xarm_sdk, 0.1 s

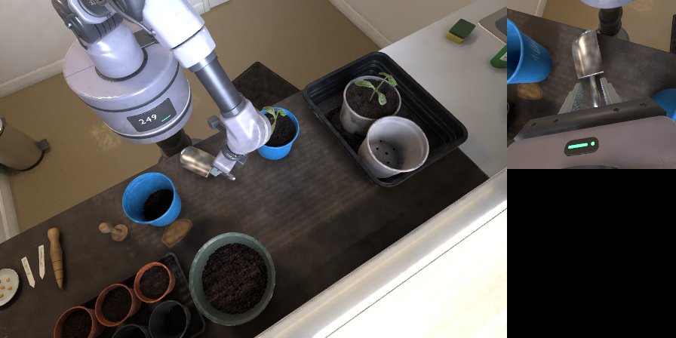R 428 105 983, -30 -29 -91, -54 84 -9, 42. Camera 780 52 1712, -36 17 -92, 50 86 -4
arm.set_servo_cartesian([428.1, 105.5, 983.5, -174.6, -23.8, -149.2])
arm.set_gripper_position(325)

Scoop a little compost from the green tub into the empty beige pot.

arm.set_servo_cartesian([428.1, 105.4, 982.0, -174.6, -23.8, -149.1])
